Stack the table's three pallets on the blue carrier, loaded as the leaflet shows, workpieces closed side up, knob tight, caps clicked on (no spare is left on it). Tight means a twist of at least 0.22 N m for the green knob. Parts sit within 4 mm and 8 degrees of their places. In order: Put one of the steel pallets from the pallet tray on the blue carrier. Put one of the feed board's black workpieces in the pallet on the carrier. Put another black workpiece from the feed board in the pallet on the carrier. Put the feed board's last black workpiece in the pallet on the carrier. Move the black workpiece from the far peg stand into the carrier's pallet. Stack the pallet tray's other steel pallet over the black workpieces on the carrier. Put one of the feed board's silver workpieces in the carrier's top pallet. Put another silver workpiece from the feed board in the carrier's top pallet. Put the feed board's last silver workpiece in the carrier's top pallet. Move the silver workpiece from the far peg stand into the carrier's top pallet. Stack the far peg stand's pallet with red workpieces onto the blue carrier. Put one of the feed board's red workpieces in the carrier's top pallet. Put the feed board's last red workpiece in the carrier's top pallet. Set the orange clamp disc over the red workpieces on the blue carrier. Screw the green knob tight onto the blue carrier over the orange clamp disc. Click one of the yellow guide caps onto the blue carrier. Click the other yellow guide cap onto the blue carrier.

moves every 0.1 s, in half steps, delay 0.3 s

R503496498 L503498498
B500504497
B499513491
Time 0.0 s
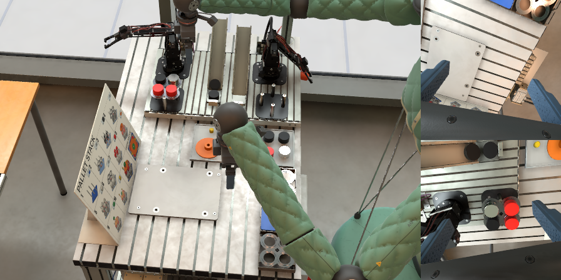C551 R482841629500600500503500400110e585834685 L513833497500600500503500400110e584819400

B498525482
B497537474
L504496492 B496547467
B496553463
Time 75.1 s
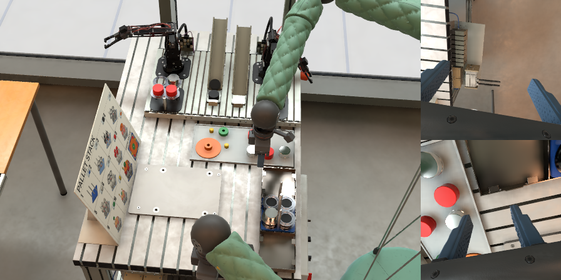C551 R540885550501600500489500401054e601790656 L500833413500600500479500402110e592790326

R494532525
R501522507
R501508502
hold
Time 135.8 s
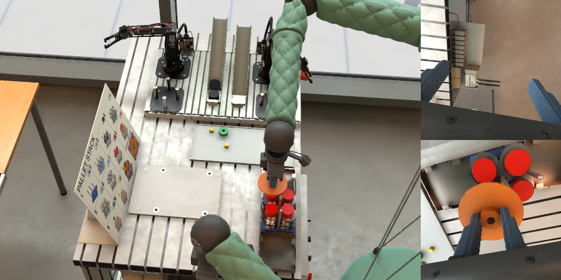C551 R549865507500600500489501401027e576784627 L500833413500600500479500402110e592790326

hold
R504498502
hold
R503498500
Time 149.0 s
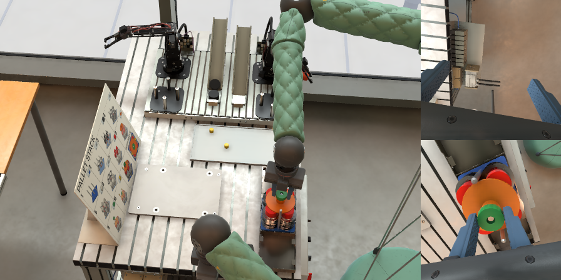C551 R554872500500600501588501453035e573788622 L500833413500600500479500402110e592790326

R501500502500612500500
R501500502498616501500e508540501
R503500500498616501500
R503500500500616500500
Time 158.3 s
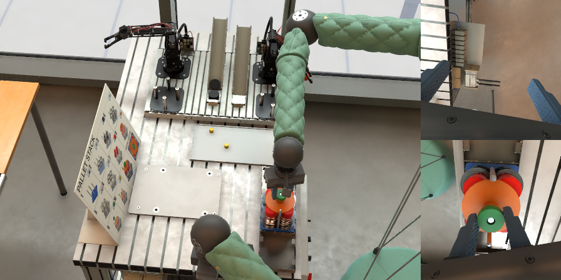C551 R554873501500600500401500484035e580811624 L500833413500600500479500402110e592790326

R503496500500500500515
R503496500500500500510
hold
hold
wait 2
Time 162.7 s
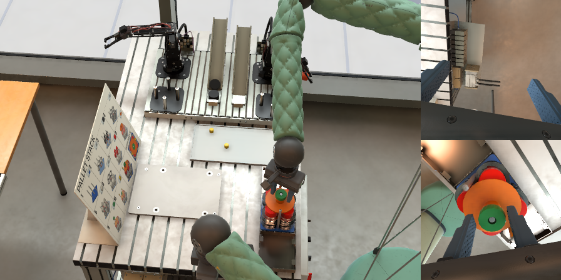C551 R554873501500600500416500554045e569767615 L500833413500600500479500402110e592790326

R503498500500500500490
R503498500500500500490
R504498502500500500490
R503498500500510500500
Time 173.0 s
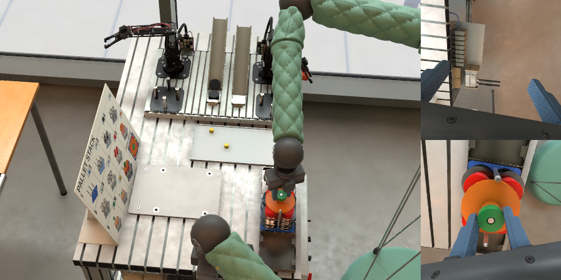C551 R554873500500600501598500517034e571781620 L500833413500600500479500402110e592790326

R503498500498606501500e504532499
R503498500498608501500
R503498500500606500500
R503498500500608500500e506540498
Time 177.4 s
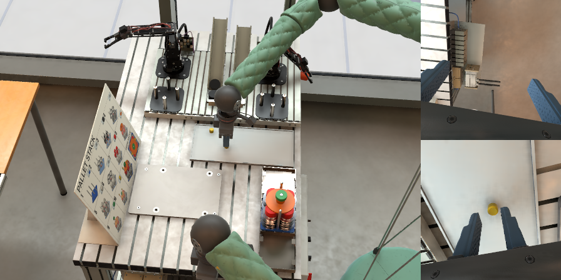C551 R514897574500600500489500401028e603801656 L500833413500600500479500402110e592790326

R503520498
R503524498
R503518500
R504510502
hold
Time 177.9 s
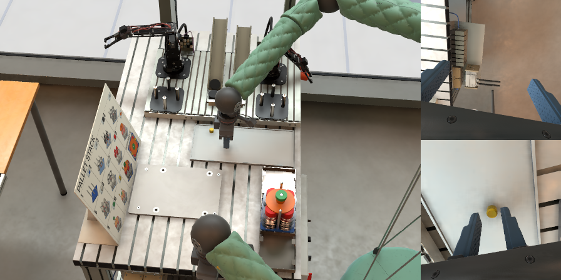C551 R514900573500600500489500401028e603803655 L500833413500600500479500402110e592790326

hold
R501496502500500500472
hold
hold
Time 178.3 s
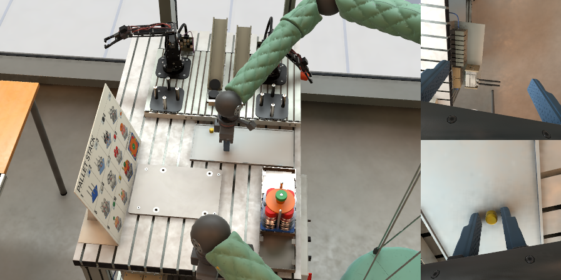C551 R515903573500600500489500401028e603804655 L500833413500600500479500402110e592790326

hold
hold
hold
hold
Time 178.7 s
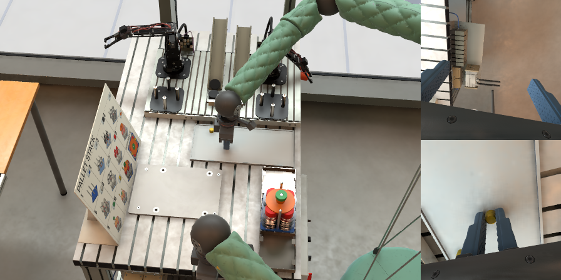C551 R514903573500600500489500401015e602804654 L500833413500600500479500402110e592790326

hold
R503482500
R503462498e489484496
R507436487e489472499
R516420472e488470497
R527426446e480478488
R535444422e470488475
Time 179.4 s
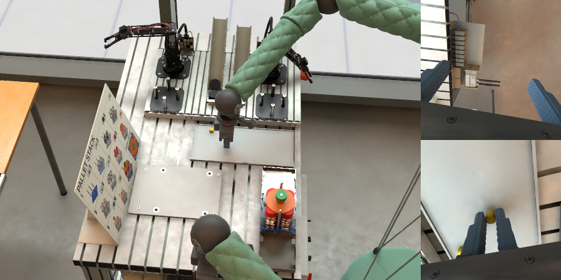C551 R514898573500600500489500401015e602800656 L500833413500600500479500402110e592790326

R541458407e462498464
R542462404e459498461
R541468407e460504458
R543466406e458500456
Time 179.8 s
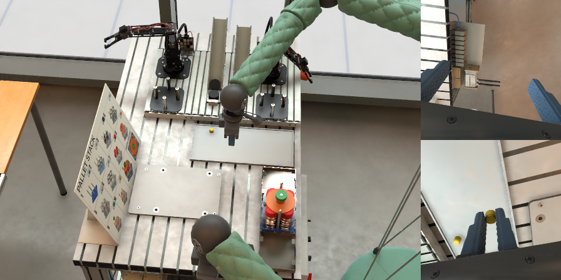C551 R520884559500600500489500401015e598796653 L501833413500600500479500402110e592790326

R543464406
R543464406
R543464406
R541466407e454500442
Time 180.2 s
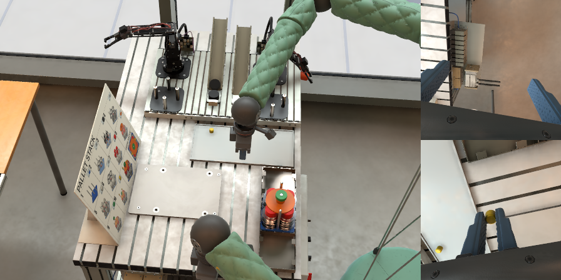C551 R529877539500600500489500401015e590795645 L500833413500600500479500402110e592790326

R543470403e452500436
R543474403e452504429
R546482403e455512426
R545490404e457516422
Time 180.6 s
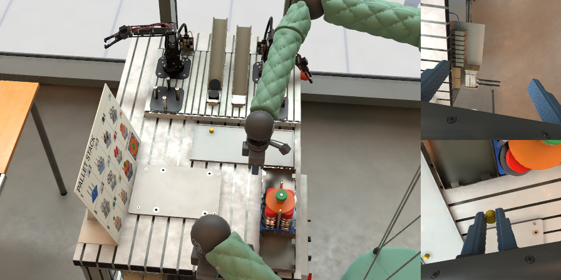C551 R536871522500600500489500401015e584795637 L500833413500600500479500402110e592790326

R544496407e460516422
R537498420
R525502445
R515508473
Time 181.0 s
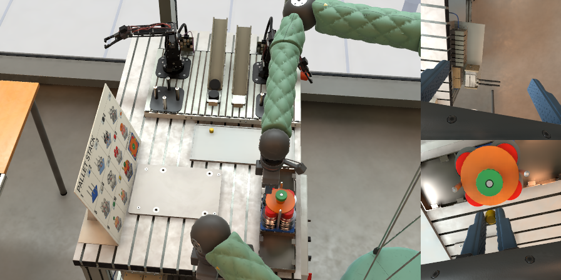C551 R546868498500600500489501401015e573796619 L500833413500600500479500402110e592790326

R508506491
hold
hold
hold
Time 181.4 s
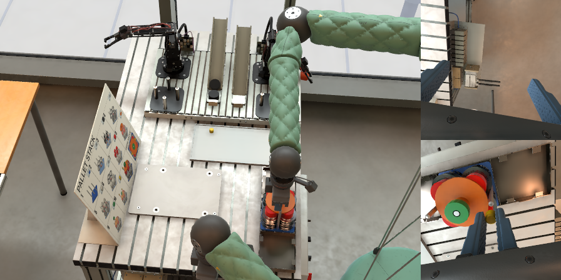C551 R551869488500600500489500401015e570798612 L500833413500600500479500402110e592790326

R503498500
hold
R504500502
R508504501
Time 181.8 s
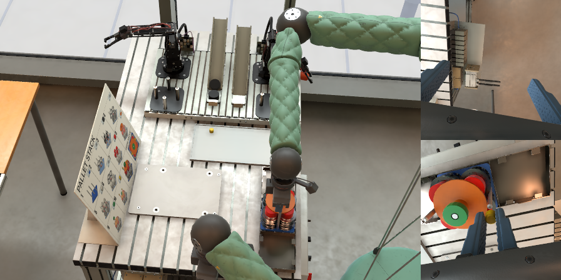C551 R551869488500600500489500401015e570799612 L500833413500600500479500402110e592790326

R513512500
R511516501
R508518501
R504516502
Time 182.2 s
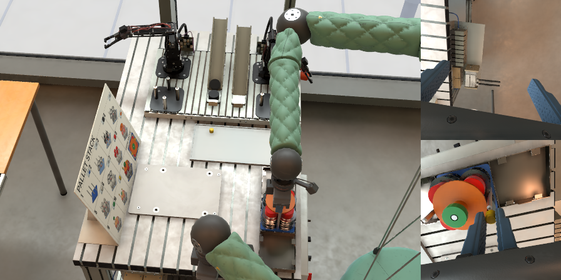C551 R551870488500600500489500401015e570799612 L500833413500600500479500402110e592790326

R501518502
R501512502
R501510502
R501506502
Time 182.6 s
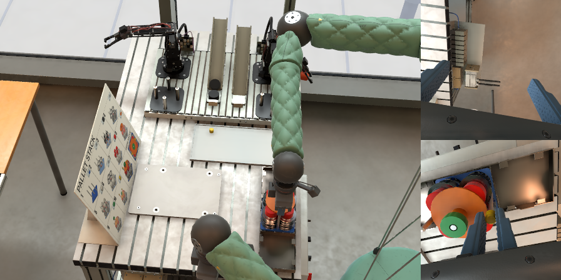C551 R553873488500600500489500401015e570801611 L500833413500600500479500402110e592790326

R501500502
R501498502
hold
hold
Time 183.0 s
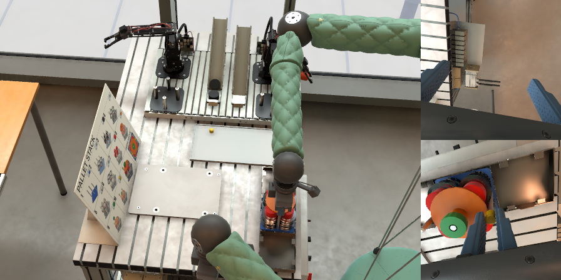C551 R553873488500600500489500401015e570802611 L500833413500600500479500402110e592790326

R501496502
R501494502
hold
hold
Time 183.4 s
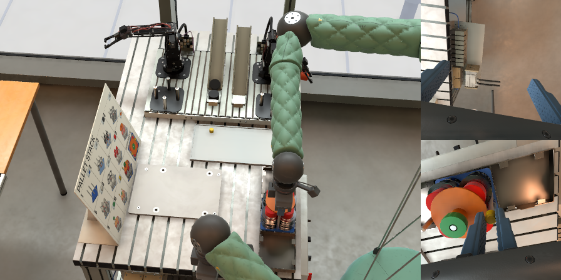C551 R553873488501600500489500401015e571802611 L500833413500600500479500402110e592790326

hold
hold
R501496502498500501515
R501496502498500501510
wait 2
R503494500
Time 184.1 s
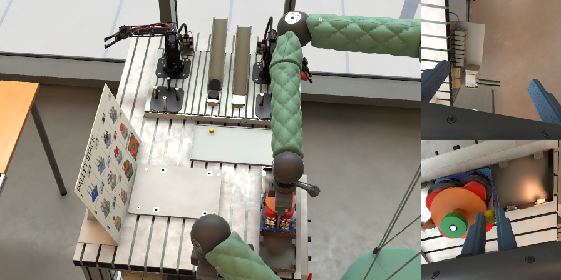C551 R553873488500600500489500401015e571802612 L500833413500600500479500402110e592790326

R503480500
R501464507e494476499
R485460537e505468526
R468470573500500500503e522476554
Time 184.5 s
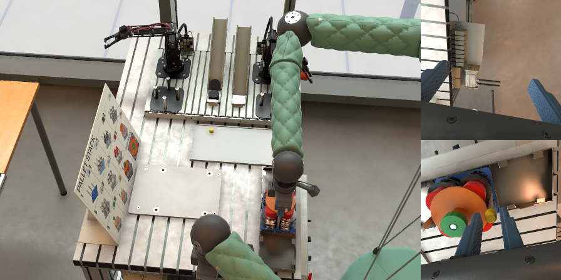C551 R552873488500600500489500401025e571802612 L500833413500600500479500402110e592790326

R457486597
R452500604
R450506605
R452510604
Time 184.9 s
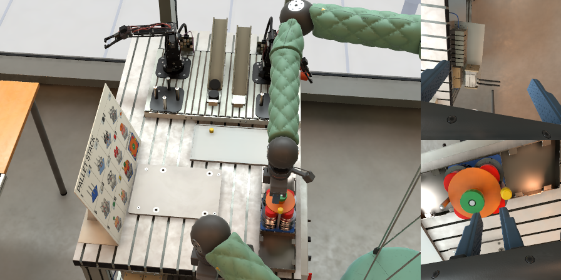C551 R548866498500600500489500401025e573796619 L500833413500600500479500402110e592790326

R453516603e537494554
R453524605
R455528601
R454532604
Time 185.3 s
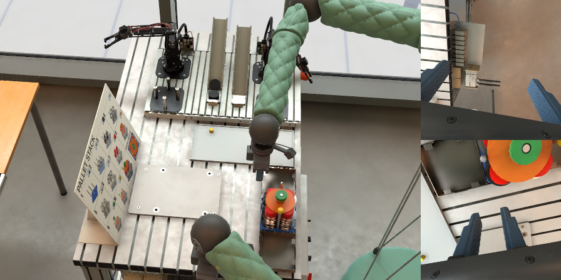C551 R535869522500600499489499401028e584794638 L500833413500600500479500402110e592790326

R452530604
R452530604e527504528
R453530603
R453528603501500502500
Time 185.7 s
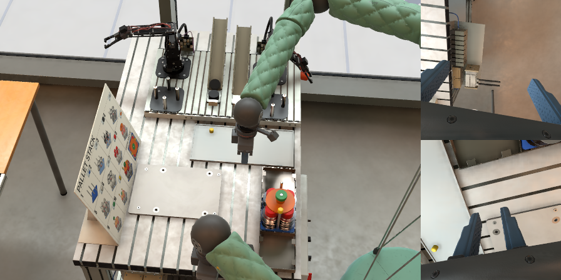C551 R525876543500600499489500401028e593795648 L500833413500600500479500402110e592790326

R453528603
R454528604e514508512
R455528601e506506505
R452530601
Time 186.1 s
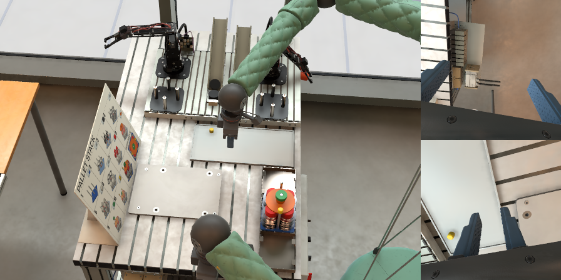C551 R514882565500600500489500401028e600796654 L500833413500600500479500402110e592790326

R458540589
R469546570
R482542542
R492532516
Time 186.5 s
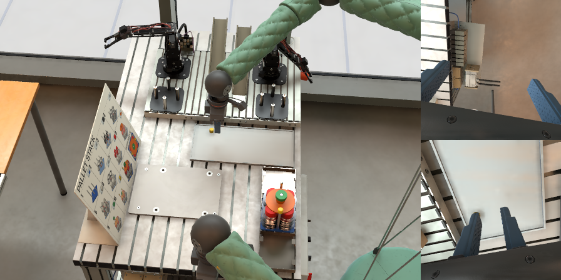C551 R505889583500600500489500401028e603796657 L500833413500600500479500402110e592790326

R498514501
R503504500
hold
hold
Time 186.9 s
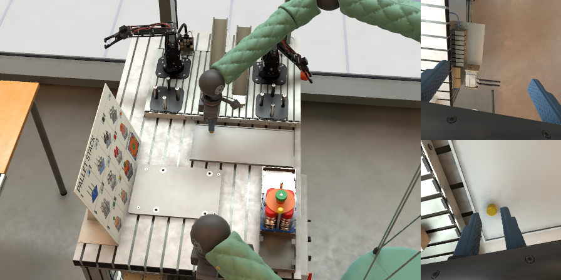C551 R501897591500600500489500401028e603801656 L500833413500600500479500402110e593790326

R503510500
R502520499
R502524499e482514481
R501518502
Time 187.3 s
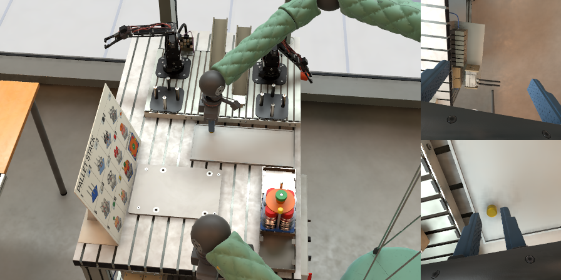C551 R502898591500600500489500401028e603801656 L500833413500600500479500402110e592790326

hold
hold
hold
R501498502500500500472
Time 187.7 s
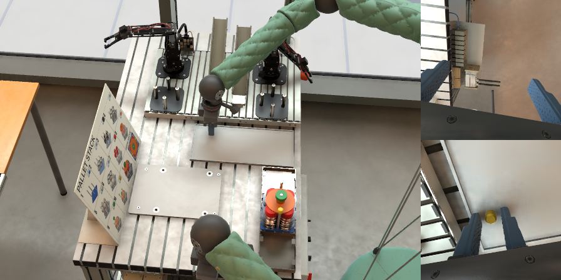C551 R501903591500600500489500401028e602803655 L500833413500600500479500402110e592790326

hold
hold
hold
hold
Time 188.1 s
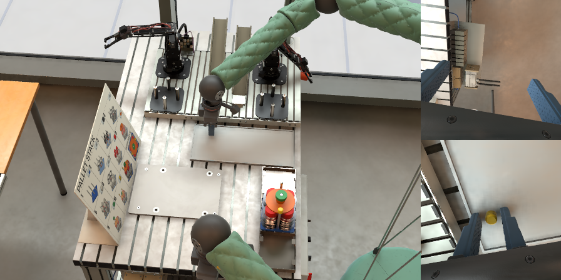C551 R501903591500600500489500401024e602803655 L500833413500600500479500402110e592790326

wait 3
R503482500
R504462499
R510434490
R522420476
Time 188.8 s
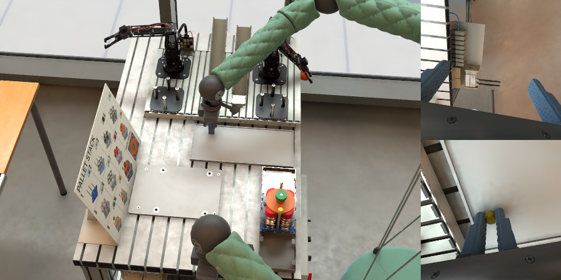C551 R501902591500600500489500401015e603803655 L500833413500600500479500402110e592790326

R536426449e492472499
R549444426e485480491
R558458414e482490486
R560462415e479494483
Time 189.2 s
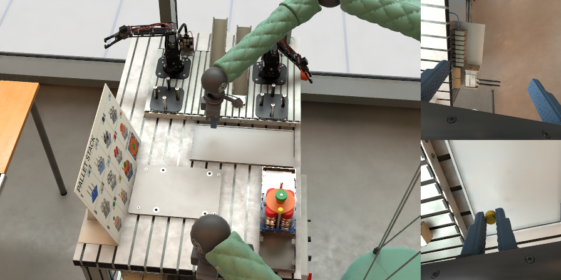C551 R505888585500600500489500401015e604796658 L500833413500600500479500402110e593790326

R563464415
R560464415
R562464414
R560464415
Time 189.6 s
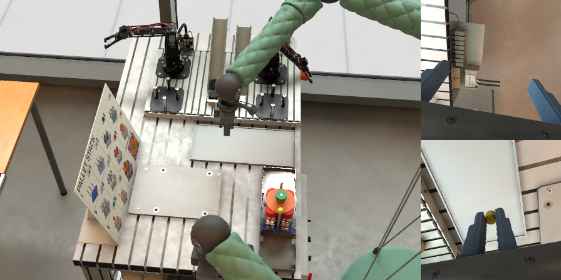C551 R516880569500600500489500401015e603794657 L500833413500600500479500402110e592790326

R562464414e467498467
R562466414e463498463
R561468412e460500458
R562474411e460504458
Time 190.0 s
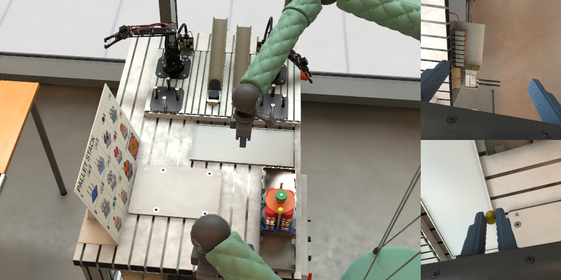C551 R528873551500600500489500401015e599793654 L500833413500600500479500402110e592790326

R562482411e456508450
R562488411
R558494419
R551498429
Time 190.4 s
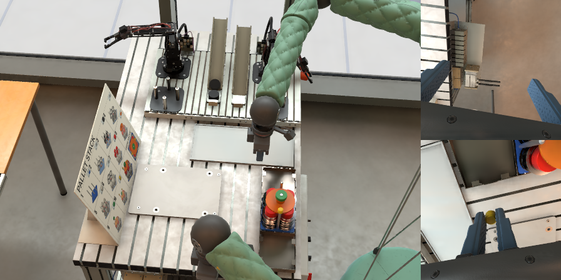C551 R541868532500600500489500401015e592792648 L500833413500600500479500402110e592790326

R537506450
R522508473
R511506491
hold
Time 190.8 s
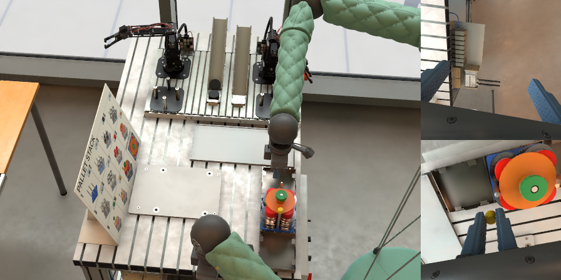C551 R552867515500600500489500401015e584794638 L500833413500600500479500402110e592790326

hold
hold
R507506499
R514514499
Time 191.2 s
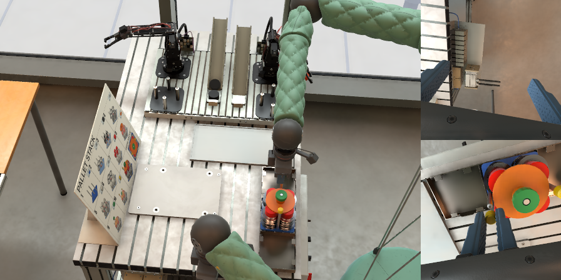C551 R554869513500600500489500401015e583796635 L500833414500600500479500402110e592790326

R514520502
R507520502e498508494
R504520502
R502520503
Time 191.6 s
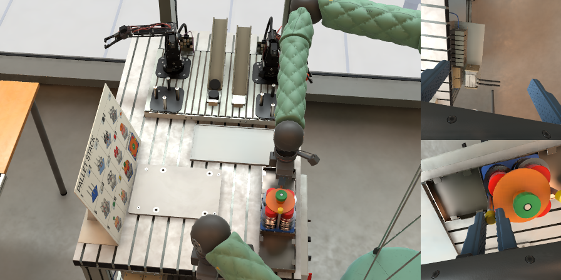C551 R555872513500600500489500401015e583798635 L500833413500600500479500402110e592790326

R502512503
R501510502
R501506502
R501500502
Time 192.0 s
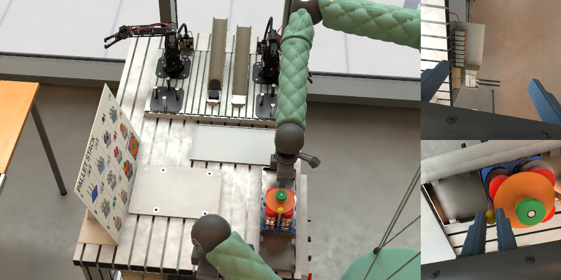C551 R556874513500600500489500401015e583798635 L501833413500600500479500402110e592790326

R501498502
hold
hold
R502496503
